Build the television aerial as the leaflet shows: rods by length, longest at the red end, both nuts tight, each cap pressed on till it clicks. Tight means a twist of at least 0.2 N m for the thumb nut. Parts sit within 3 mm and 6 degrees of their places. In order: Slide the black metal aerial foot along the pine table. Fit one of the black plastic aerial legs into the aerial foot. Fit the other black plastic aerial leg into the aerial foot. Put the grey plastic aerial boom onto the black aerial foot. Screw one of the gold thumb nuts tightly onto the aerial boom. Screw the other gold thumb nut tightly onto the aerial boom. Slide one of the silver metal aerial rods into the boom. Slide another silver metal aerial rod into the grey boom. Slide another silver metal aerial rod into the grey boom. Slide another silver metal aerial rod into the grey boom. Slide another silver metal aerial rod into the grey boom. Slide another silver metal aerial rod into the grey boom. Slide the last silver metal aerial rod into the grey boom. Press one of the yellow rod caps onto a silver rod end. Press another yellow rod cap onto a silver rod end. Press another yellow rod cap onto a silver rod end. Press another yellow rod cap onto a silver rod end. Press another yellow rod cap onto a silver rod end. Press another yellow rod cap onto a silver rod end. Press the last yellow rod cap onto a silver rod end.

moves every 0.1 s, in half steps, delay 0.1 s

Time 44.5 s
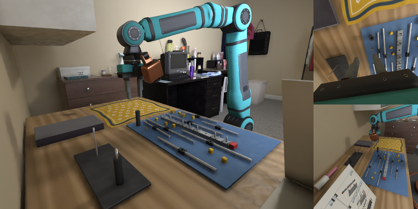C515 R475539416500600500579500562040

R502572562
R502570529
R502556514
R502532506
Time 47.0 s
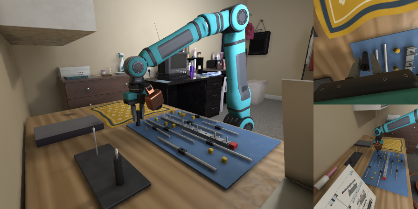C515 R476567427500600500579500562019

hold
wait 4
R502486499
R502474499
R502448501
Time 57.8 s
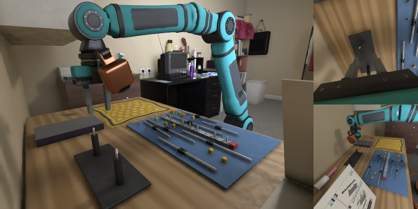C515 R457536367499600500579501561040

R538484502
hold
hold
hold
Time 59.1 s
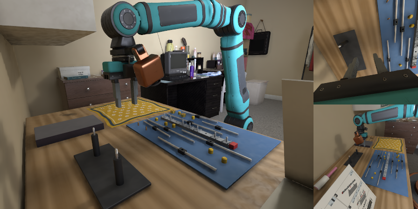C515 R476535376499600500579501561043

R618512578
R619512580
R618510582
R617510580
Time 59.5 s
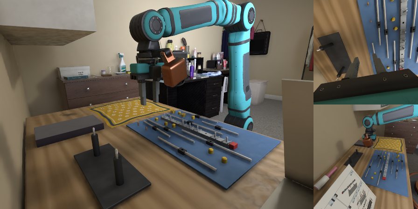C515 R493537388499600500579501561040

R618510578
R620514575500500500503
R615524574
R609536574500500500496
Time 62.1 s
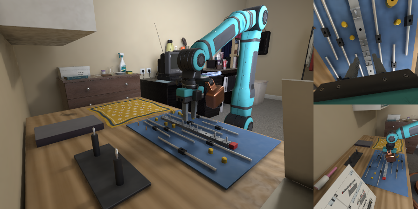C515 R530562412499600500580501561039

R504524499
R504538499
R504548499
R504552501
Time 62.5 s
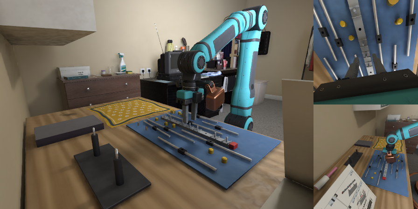C515 R530565412499600500580501561039

R502542501
R502530501
hold
R502508501
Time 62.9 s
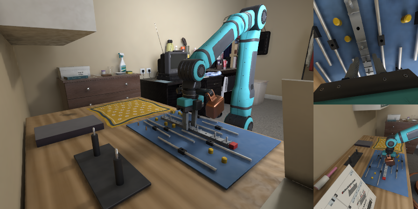C515 R530572412499600500580501561039

hold
hold
hold
hold
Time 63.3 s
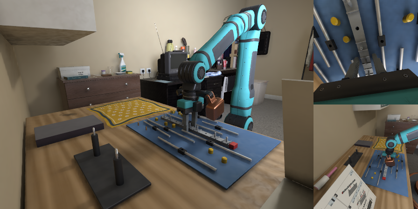C515 R531573412499600500580501561039

R500498500500500500461
hold
hold
hold
hold
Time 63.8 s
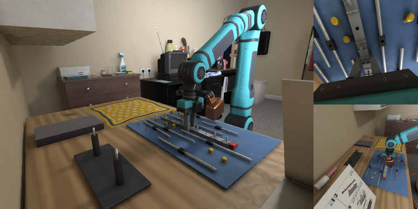C515 R530573412499600500580501561024

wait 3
R502490501
R501478502
R501454502
R500430500
R502406499
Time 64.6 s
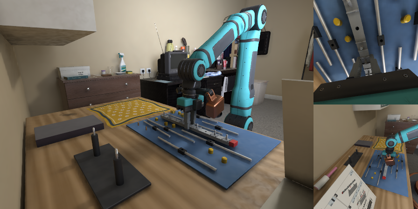C515 R530570412499600500579501561024

R499388498
R491382490
R476384480
R455404463
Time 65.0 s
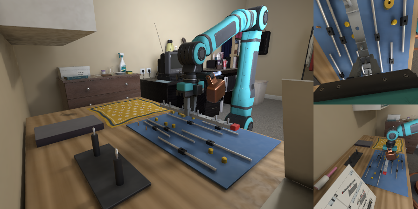C515 R530555411499600500579501561024

R436426447
R420452433
R413472422
R408484419
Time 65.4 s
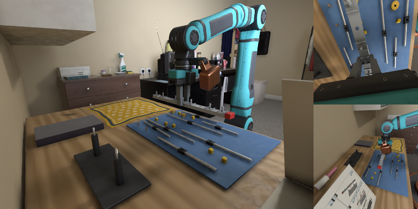C515 R520544403500600500580500561024

R408492419500498500500
R408494419
R408496419
R408496419
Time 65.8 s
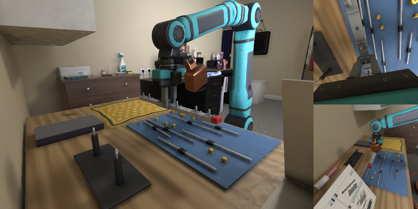C515 R506542391500600500579500561024

R408496421
R408494421
R408492421
R408492419
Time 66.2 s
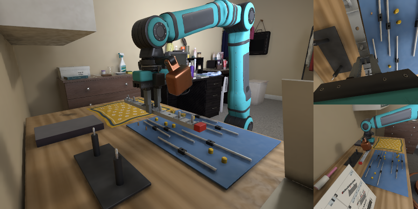C515 R492542379500600500579500561024

R408494419498498501500
R408496419
R408496421
R408498421
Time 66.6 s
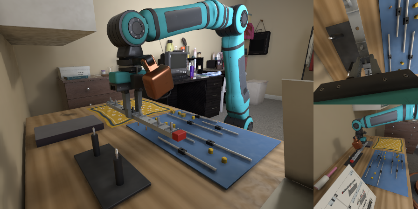C515 R478542367500600500579500562024

R408502421501500502500
R419514429
R435528443
R458534462
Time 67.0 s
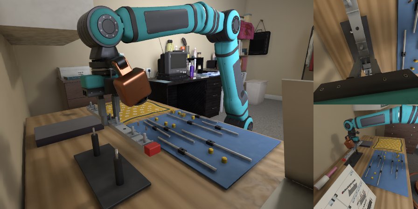C515 R465543356500600500579500562024

R478530481
R494520491
hold
R502502499
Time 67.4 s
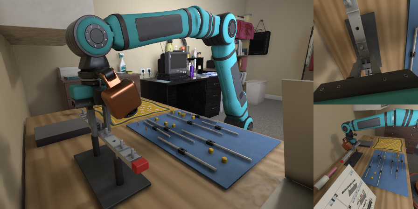C515 R460547352500600500579500562024

hold
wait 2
R504498501
R509500502
hold
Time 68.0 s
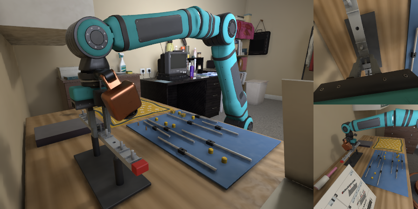C515 R460548352500600500579500562024

hold
R504498501
hold
hold
hold
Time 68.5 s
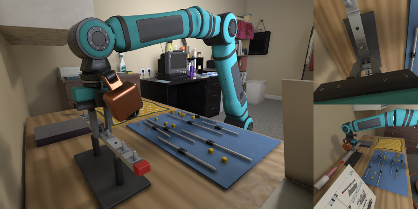C515 R461549352500600500579500562024

R502498501
hold
R502500501
R502500501
R502502499
R502504499
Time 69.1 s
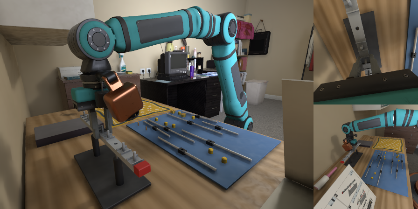C515 R461549352500600500579500562024

R502504499
R502504499
R502504501
R502506501
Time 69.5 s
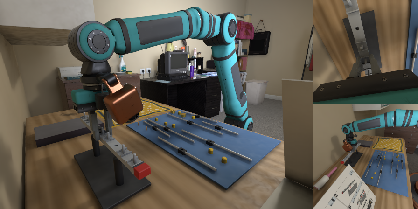C515 R461550352500600500579500562024

R502508501
R502506501
R502506501
R502506501
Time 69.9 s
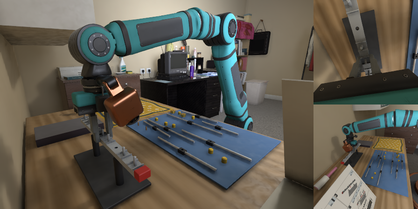C515 R461552352499600500579500562024

R502506501
R504506501
R504506501
R504504501
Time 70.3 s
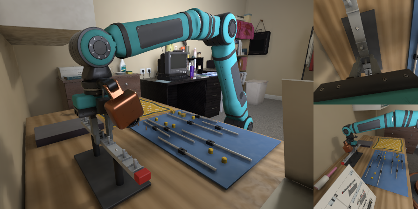C515 R461553352500600500579500562024

R502504501
R502506499
R502506499
R502508499
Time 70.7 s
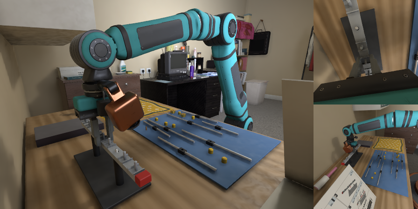C515 R461554352499600500579500562024

R502506499
R502506499
R502508499
hold
R502496499
hold
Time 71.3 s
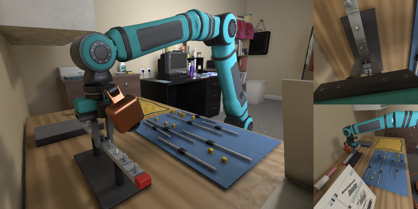C515 R461555352499600500579501562024

hold
hold
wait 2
R502498501500500500518
R502500501
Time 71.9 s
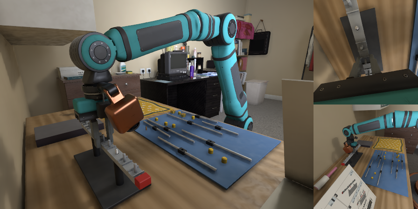C515 R461555352500600500579500562024

hold
hold
hold
hold
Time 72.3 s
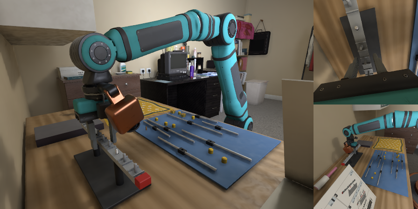C515 R461556352500600500579500562042

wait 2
R502488499
R502474499
R502446501
R506424509
R524416535
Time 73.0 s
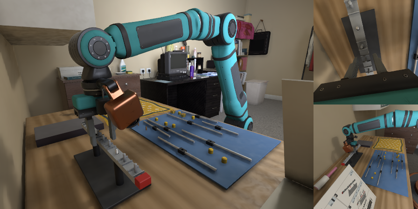C515 R461552352500600500579500562042

R544424563
R564448590
R577472608
R583492614
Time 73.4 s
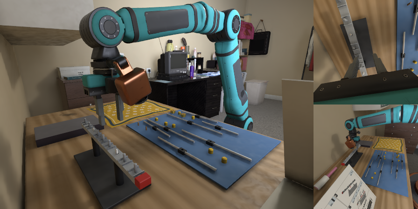C515 R467542361499600500579501562042

R588502617
R586506618
R586506618
R582506619
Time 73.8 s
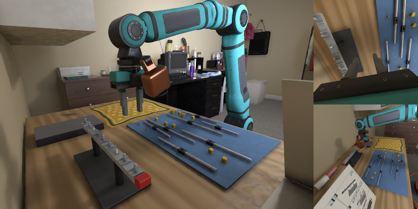C515 R480542378499600500579501562042

R582506621
R583506623
R585506622
R587508622
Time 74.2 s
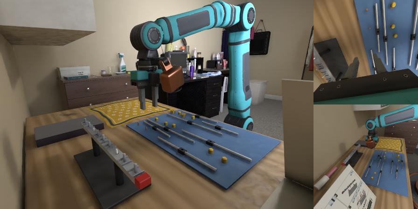C515 R492543396499600500579501562042

R591508620
R591508620
R589508621
R586506620
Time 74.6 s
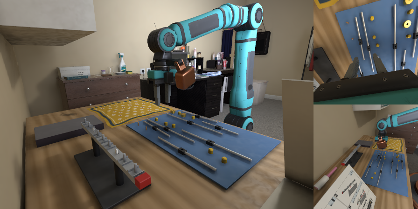C515 R505545414499600500579501562042

R584506620
R584510620
R582516621
R576538614
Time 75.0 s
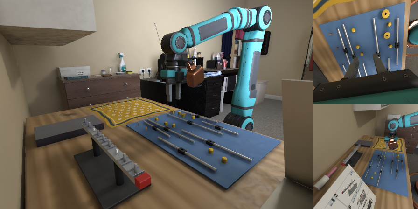C515 R517546432499600499579501562042

R567560602
R554580583
R540586562
R528574542
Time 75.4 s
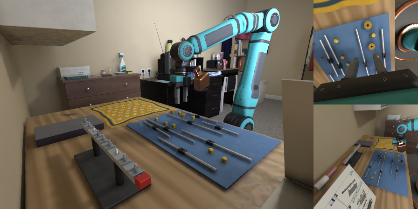C515 R527555446499600500579501562042

R520554528
R512530515
R506514509
R503504503
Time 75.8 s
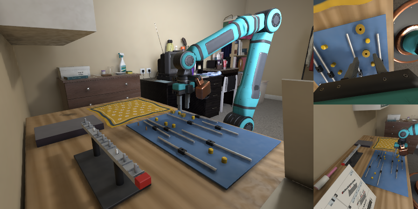C515 R530564451500600500579500562042

hold
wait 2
R501504502
R501514502
R501530504
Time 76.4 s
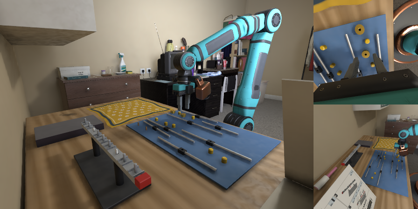C515 R530564451500600500579500562042

R501544504
R501544504
R501536502
R502522501
